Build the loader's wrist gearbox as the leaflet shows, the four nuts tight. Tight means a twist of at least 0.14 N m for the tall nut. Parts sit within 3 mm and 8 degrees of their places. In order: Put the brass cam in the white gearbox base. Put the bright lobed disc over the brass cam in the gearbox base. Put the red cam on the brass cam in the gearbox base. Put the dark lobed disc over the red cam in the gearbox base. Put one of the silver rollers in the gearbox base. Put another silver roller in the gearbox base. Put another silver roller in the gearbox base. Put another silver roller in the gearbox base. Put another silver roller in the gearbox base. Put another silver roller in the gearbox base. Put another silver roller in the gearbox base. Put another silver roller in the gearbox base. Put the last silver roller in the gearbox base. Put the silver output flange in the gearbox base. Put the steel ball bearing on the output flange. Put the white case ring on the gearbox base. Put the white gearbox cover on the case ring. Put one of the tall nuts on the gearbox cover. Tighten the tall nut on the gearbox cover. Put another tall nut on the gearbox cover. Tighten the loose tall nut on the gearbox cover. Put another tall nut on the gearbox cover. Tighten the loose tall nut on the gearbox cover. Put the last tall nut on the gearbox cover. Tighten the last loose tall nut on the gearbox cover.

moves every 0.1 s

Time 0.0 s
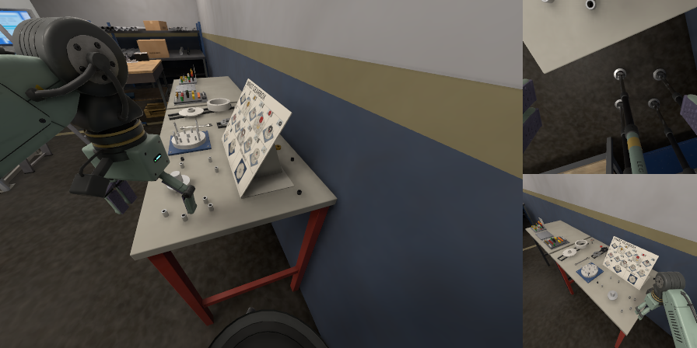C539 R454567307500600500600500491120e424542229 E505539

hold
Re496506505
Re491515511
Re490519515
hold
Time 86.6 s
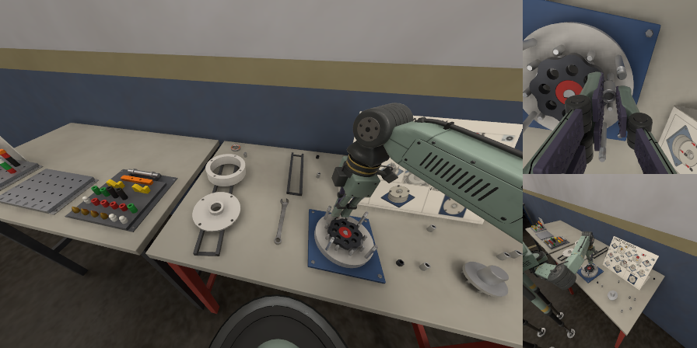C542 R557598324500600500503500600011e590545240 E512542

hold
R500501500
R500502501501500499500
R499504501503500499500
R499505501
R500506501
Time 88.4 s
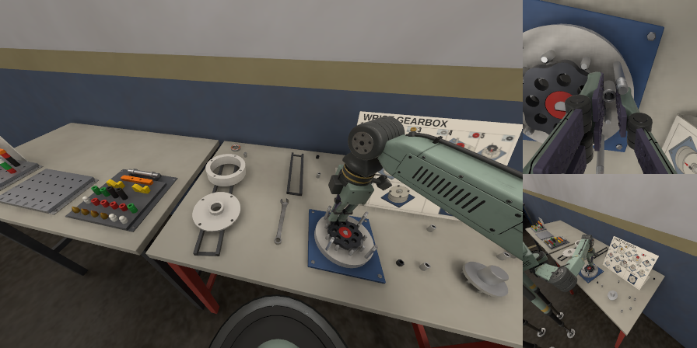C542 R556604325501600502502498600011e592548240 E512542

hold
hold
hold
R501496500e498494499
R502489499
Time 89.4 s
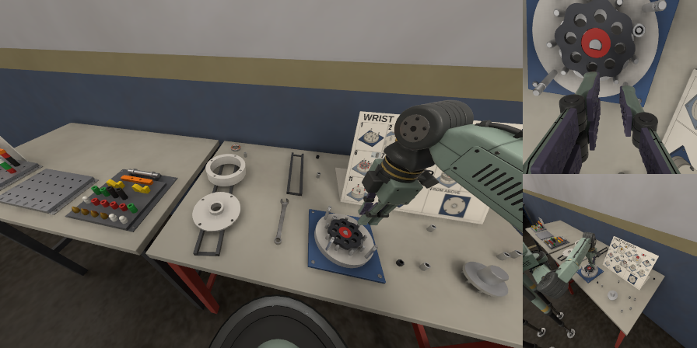C542 R570593316500600502502498600018e589547228 E512542

R559502464499500500500e495517461
R559512464e495520465
R556522465498500500500e495523469
R551529467e495523473
R541528472e495520478
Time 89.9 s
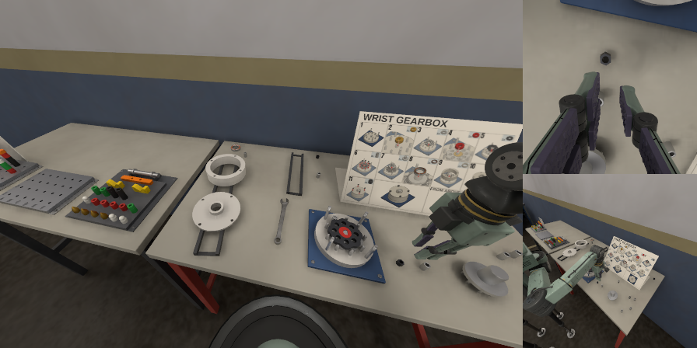C542 R598600298499600501502499600018e587558210 E512542

R527520482
R515512492
R505505499
hold
hold
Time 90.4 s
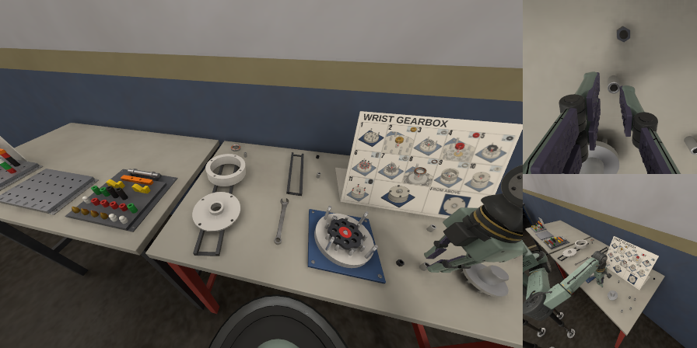C542 R606606293500600500502500600018e586562207 E512542

R500500500
R500501500500500500509
R501504502
R503509504
R503513504
R502515503
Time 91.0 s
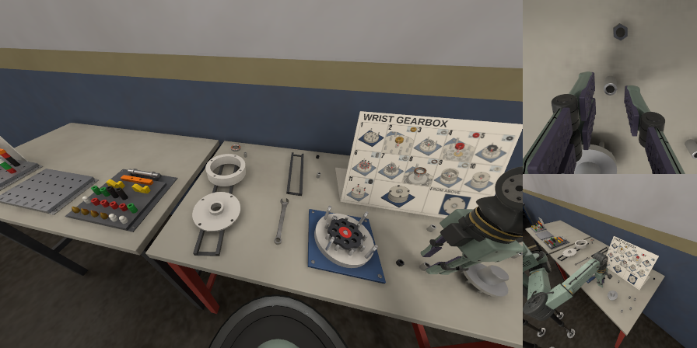C542 R607609295500600500502500600027e587564208 E512542

R501511502
R501506501
R501503500
hold
hold
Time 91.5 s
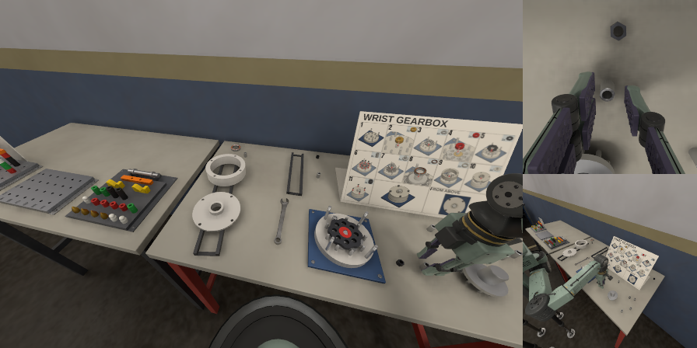C542 R607613295500600500502500600027e588566208 E512542

hold
R500500499500500500473
hold
hold
hold
hold
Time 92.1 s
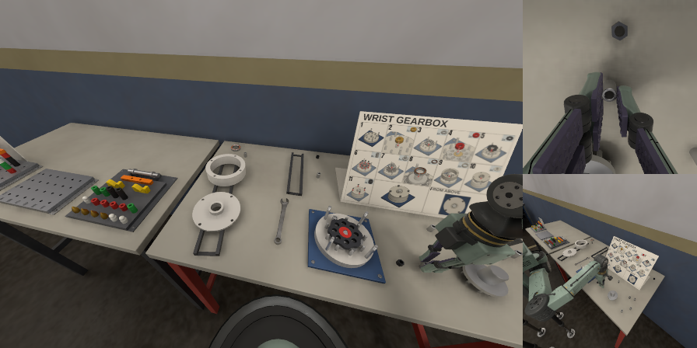C542 R607613295500600500502500600012e587566208 E512542

hold
R499499501
R499497501e499493500
R498490501e499491501
R495481501e499489502
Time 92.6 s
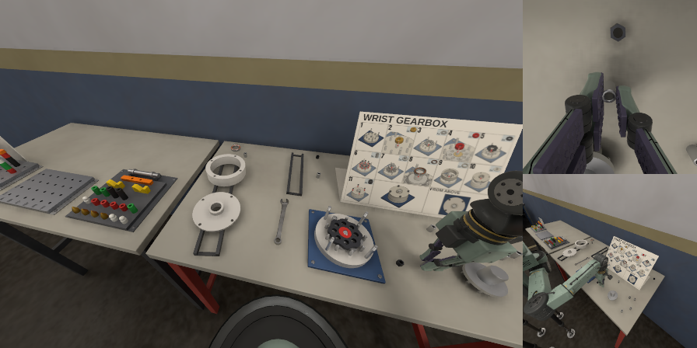C542 R607610295500600500502500600011e587564208 E512542

R486471503500499500500e497481502
R473464505500497500500e492465502
R457463506500496500500e489462502
R443465508500495500500e491468504
R435472509500495501500e495477508
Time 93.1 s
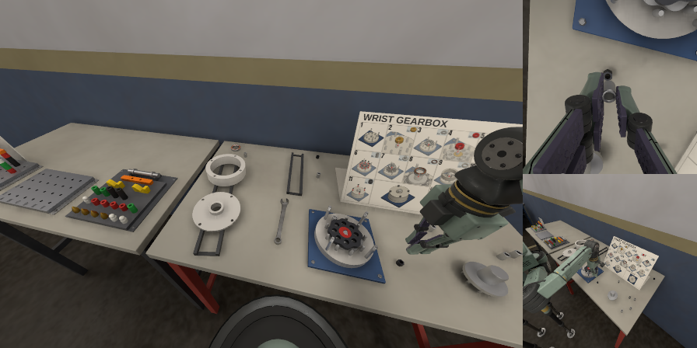C542 R587593298501600500496500600011e583549209 E512542

R432480511499495501500e503488516
R433492511499495501500e506493519
R438504509500494501500e505493519
R447514507500495502500e504494516
R461522505500497502500e505499514
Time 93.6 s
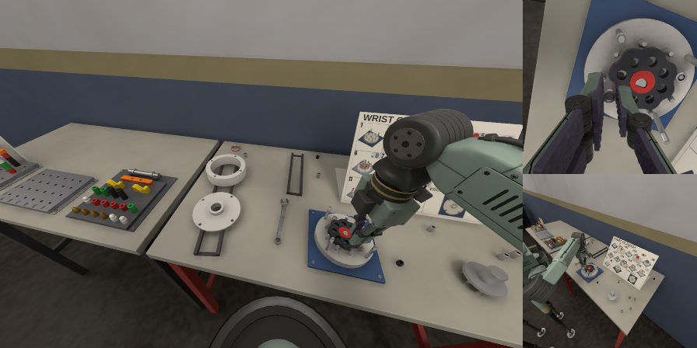C542 R558592302501600500488501599011e585543217 E512542

R476523504e505503510
R490516502501499501500
R497508501
hold
hold
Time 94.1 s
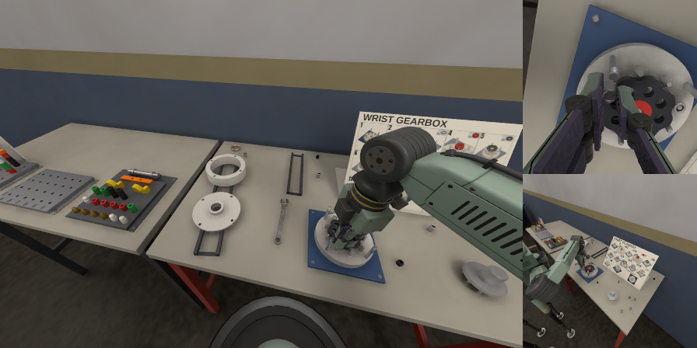C542 R552598303500600500487500599011e586545220 E512542

hold
R501501500
R501502501499500500500
R501503501
R500504501
R500505500
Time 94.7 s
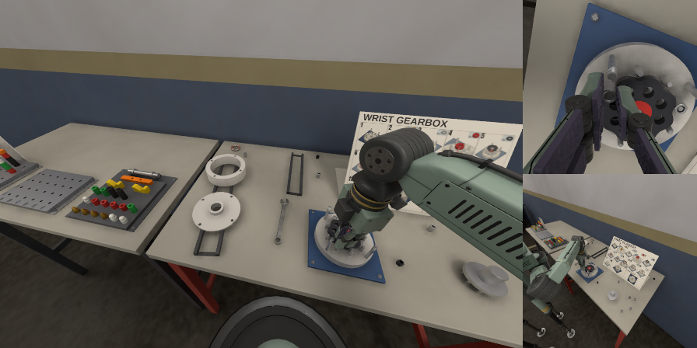C542 R552600304500600499487501599011e587545221 E512542

R500505500
R500505500
R500506501
R500506500
R500506500
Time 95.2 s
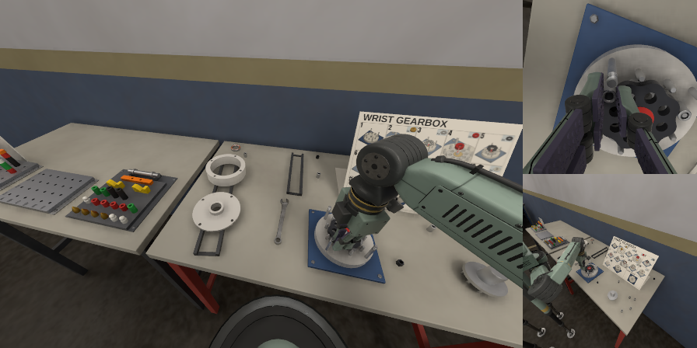C542 R552602304500600499487501599011e587546221 E512542

R500505500
hold
hold
hold
R500500500500500500514
R500500500500500500507
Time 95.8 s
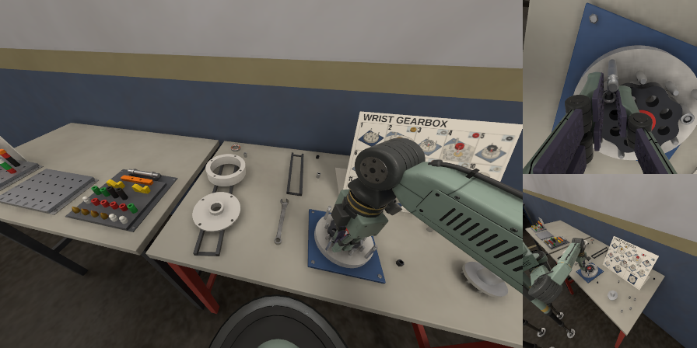C542 R552604304500600499487501599011e587547221 E512542

hold
hold
R500497500e498496499
R500492501e497493500
R501484502e497492500
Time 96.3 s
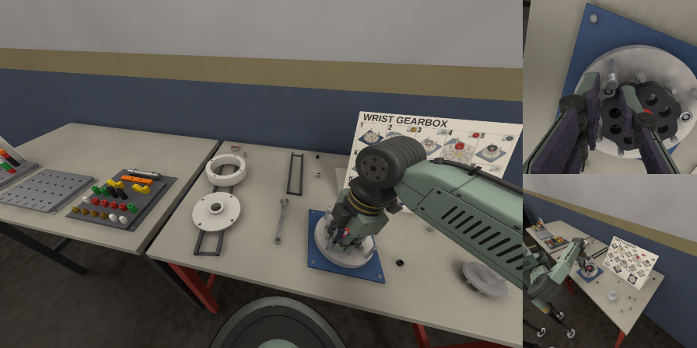C542 R552602304500600499487501599018e587545221 E512542

R501474501e496491500
R500473501e496490501
R499481503
R497490512500498500500e506501517
R493497525500496500500e513509535
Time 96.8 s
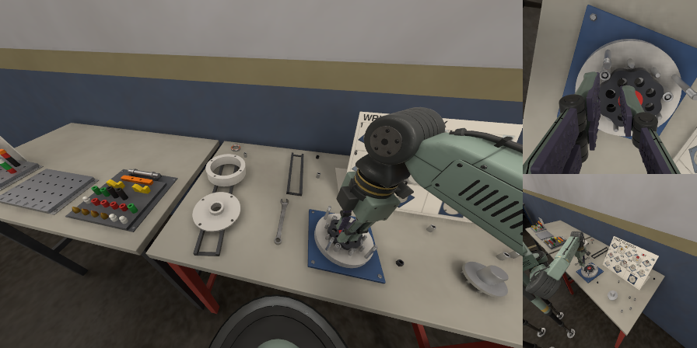C542 R552592306500600499486501599018e586542223 E512542

R490500539500494500500
R487501550500493500500
R487500557500492500500e501492562
R489500562501492500500e501506570
R492501562501492500500e500514566
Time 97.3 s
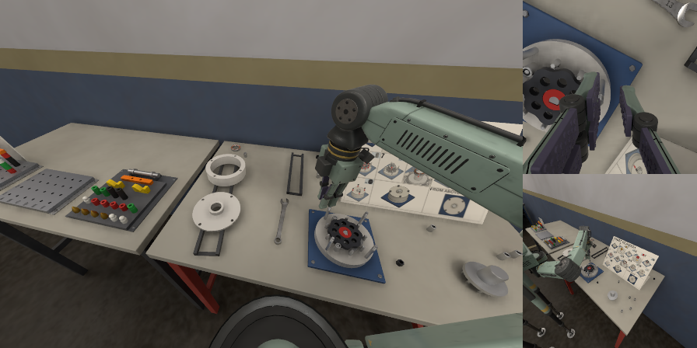C542 R546592332500600499473501596018e590543254 E512542

R495502560501492500500e494511560
R499505561501491499500e488506554
R503510565502491499500e485509554
R511516566502491500500e485514550
R521521562501492500500e486517542
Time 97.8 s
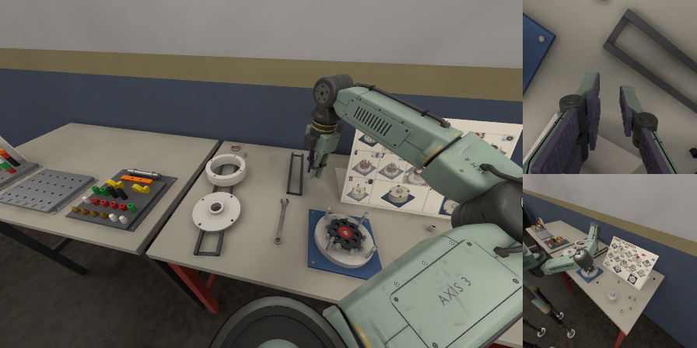C542 R546595364500600499459501591018e584549284 E512542

R529523550501493499500e488512531
R534523535502494499500e494509516
R530517520502495499500
R520511509
R509506504
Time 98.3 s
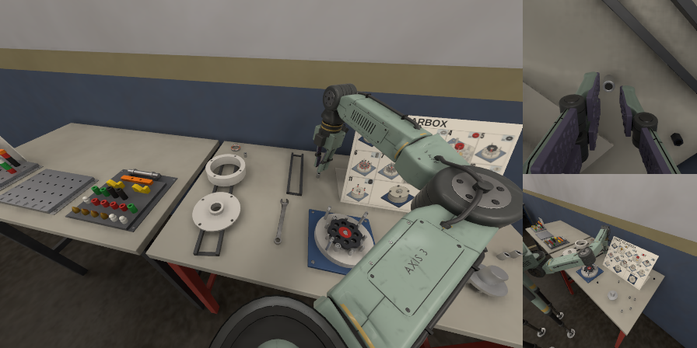C542 R559605380500600499450501587018e580555294 E512542

hold
R501500500501500500500
hold
hold
R500505499500500500509
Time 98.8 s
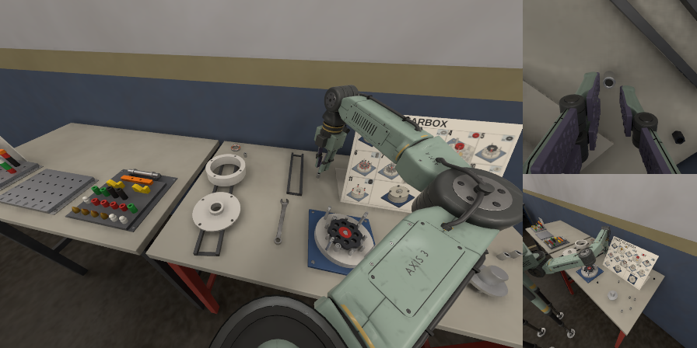C542 R560606381500600500450500587018e581555293 E512542

R500510499
R500515499
R500516499
R500513499
R500508499
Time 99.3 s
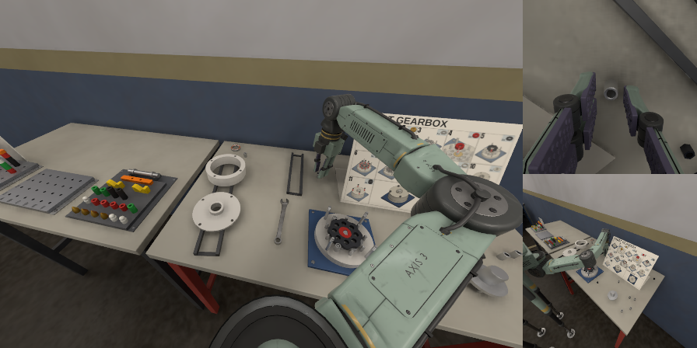C542 R560612380500600500450500587027e582558293 E512542

Re500498499
R500501500
hold
hold
R500500500500500500473
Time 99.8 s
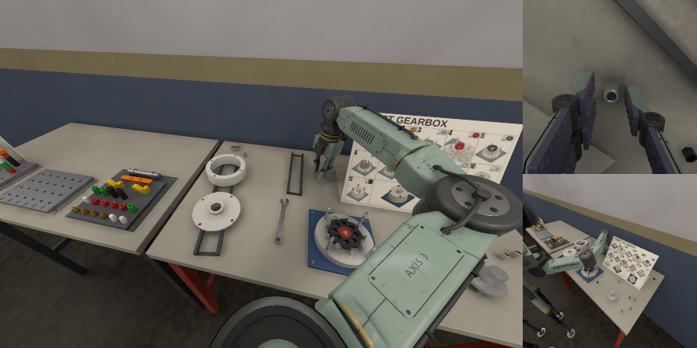C542 R560613380500600500450500587027e582558293 E512542

hold
hold
hold
hold
hold
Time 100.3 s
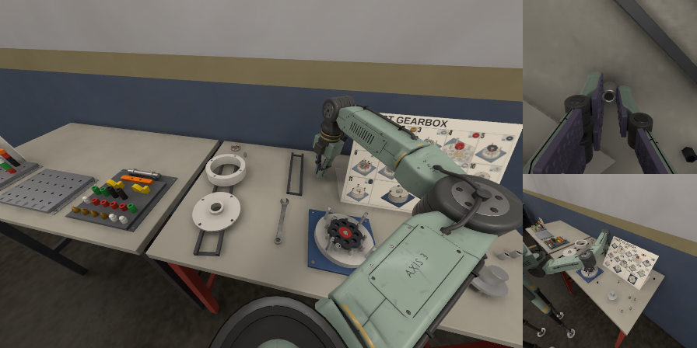C542 R560613380500600500450500587012e582558293 E512542

R500499500
R500497500
R499491499
R497482497500501500500
R490473491500503500500
